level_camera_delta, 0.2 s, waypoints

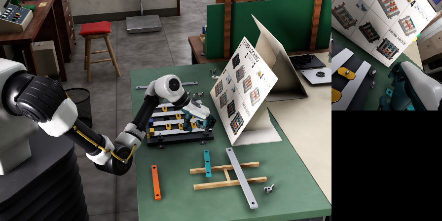R 82 812 1210, 1 100 -6, 100 -1 3, 31, tips 16 14 110, 16 76 108, 6 44 75, -10 40 66, -21 39 59. Base. Camera 877, -3 51 86, 100 5 0

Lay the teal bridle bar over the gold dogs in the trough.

R509507442496504500487t501511497i501495500m500500500r500500500l500500500 B500500500
